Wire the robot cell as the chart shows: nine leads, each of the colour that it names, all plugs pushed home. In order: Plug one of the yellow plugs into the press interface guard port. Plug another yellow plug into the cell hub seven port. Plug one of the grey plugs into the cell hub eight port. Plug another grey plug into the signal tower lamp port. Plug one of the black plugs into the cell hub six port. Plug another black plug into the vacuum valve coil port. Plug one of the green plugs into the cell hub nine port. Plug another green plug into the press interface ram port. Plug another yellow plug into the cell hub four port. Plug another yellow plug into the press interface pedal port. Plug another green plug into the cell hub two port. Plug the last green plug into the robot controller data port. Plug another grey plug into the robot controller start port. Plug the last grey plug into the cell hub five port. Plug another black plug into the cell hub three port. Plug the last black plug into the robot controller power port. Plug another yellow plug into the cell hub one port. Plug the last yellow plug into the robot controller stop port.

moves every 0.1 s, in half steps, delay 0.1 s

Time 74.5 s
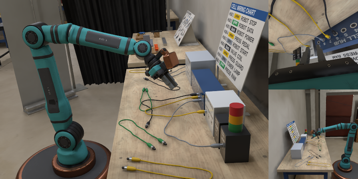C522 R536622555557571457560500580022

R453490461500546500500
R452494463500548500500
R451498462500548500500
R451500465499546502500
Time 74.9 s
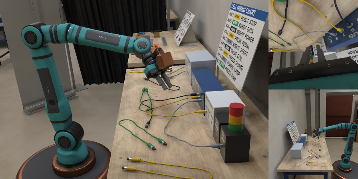C522 R528620548544571444579499561022

R454502465499546502500
R453502466499546502500
R454500467499546502500
R452500465499546502500
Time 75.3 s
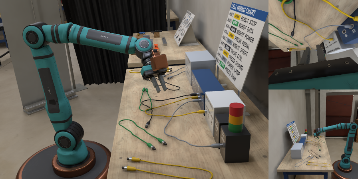C522 R521620543529570435591499541022

R454500464499546502500
R452504463500546500500
R453506463500546500500
R451506462500546502500
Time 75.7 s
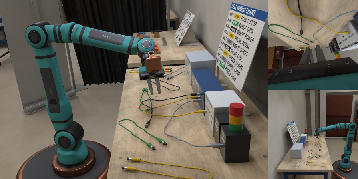C522 R513621536509570429599499512022

R453502462500546502500
R455508465500544502500
R461520468500538502500
R469534475500528502500
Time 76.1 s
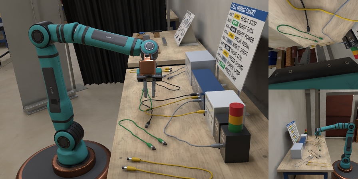C522 R505622530491570429599499486022

R481542483
R490538492
R497524497
hold
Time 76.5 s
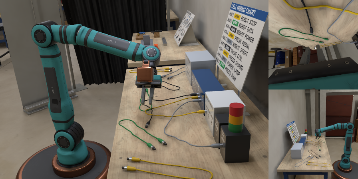C522 R502628527484570431597500477022

hold
hold
R497508497502502500506
R496518493
R495534489502504500500
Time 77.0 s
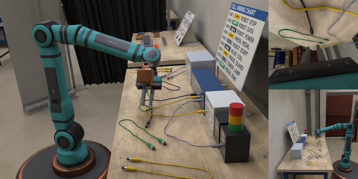C522 R502630526484570431597500477029

R496546484500506500500
R496554484500508500500
R495558483500508500500
R498558486
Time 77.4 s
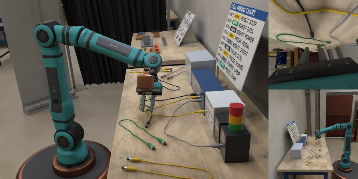C522 R502637524482571432597500474028

R499556488499504498500
R500546494
R499534498
R498518501
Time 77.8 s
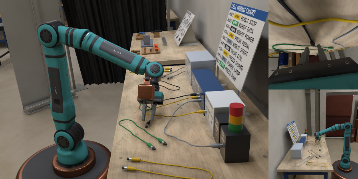C522 R502646522480571432596500471028

hold
hold
hold
R500500500500502500472
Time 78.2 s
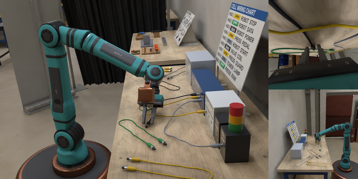C522 R502649522480571432596499471028

R500502500
hold
hold
hold
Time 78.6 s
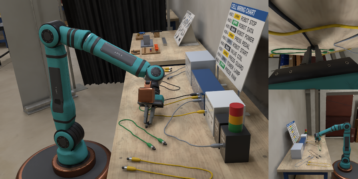C522 R502649521479571432595499470013

R500502500502498499500
hold
hold
hold
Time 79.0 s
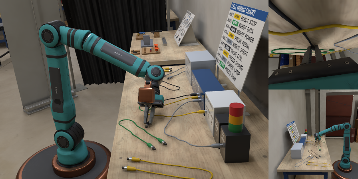C522 R502649521479571432596500471013

hold
hold
hold
hold
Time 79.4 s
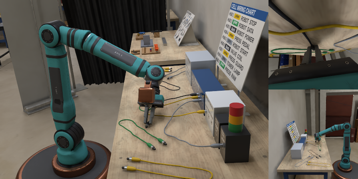C522 R502649521479571432596500471013

hold
hold
hold
hold
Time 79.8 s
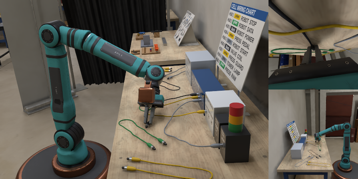C522 R502649521479571432596500471013

R497484497
R498466492
R505444482500490500500
R514436471500478500500
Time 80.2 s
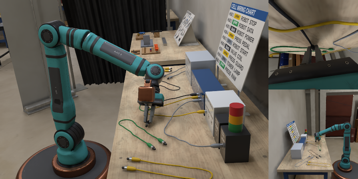C522 R502647521480571433596500471013

R524450462498468501500
R531470459498460499500
R535484460498456498500
R533488461500456498500
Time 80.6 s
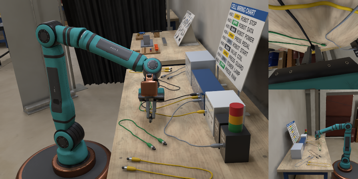C522 R506639514492571430599500489013

R533488463500456498500
R533490461500456498500
R536490462498454498500
R535490460498454498500
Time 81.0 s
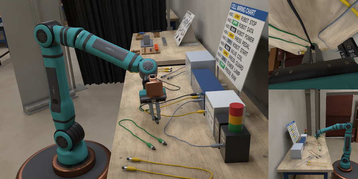C522 R512638508510571431599500514013

R534490459500454498500
R533490459500454498500
R534490460501456498500
R535490460498456499500
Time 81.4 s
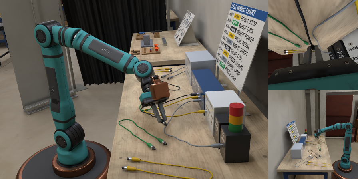C522 R518637501528571436592499540013

R536492462498456499500
R538492464498456499500
R539492465499456497500
R538492468500456497500
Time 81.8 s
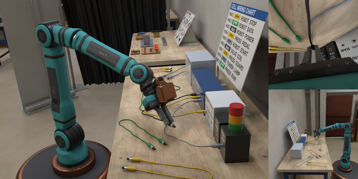C522 R524636495542571444581500559013

R537496468501454498500
R536498468500454500500
R535498467499456499500
R537498470499456498500
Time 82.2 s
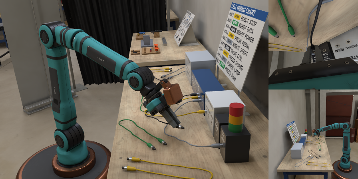C522 R531636489556572459560499580013

R539498472499456498500
R539498471499454498500
R539498472499454498500
R540500473499454498500
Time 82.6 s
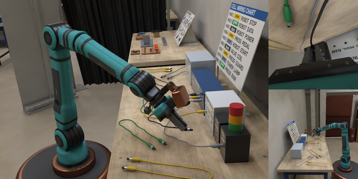C522 R538636483565571474538499593013

R544500475499454498500
R547502475499456498500
R556508483500462498500
R561512488500470498500
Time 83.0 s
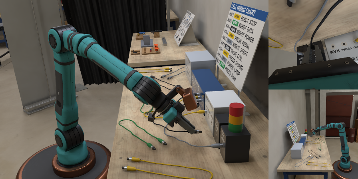C522 R545637479570571491513499599013

R558512494500480500500
R546508497
R528500499
hold
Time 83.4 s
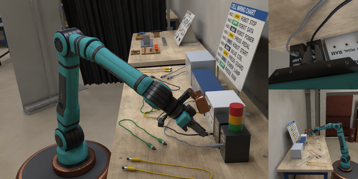C522 R555639477570571499502499600013

hold
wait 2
R500492504
R502488506
R502488506
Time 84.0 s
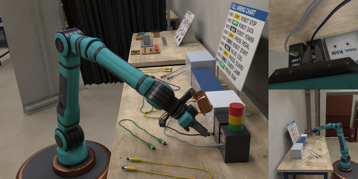C522 R556639477571571499502499600013

hold
hold
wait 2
R502496502
R506496502
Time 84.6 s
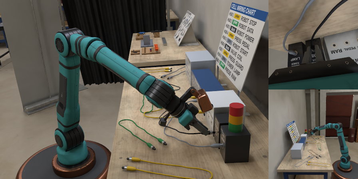C522 R556638478571571499502499600013

R510498500
R510498500
R510498500
R510498500500500498500
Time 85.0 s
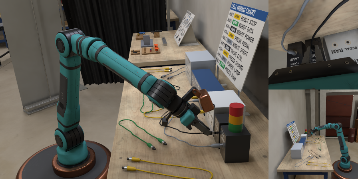C522 R558638478570571499501499600013

R512498500
R514498500
R516500500500500496500
R518500500
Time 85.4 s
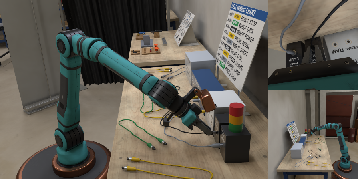C522 R559638477570571500501499600013

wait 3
R504498500
R500498500500502500500
R496498502
R494496502
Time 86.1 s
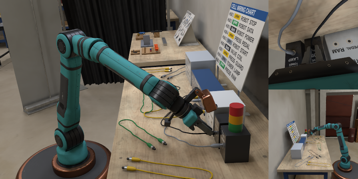C522 R560638477571570500501499600013

hold
hold
R494496504498500502514
R494496504498500502513
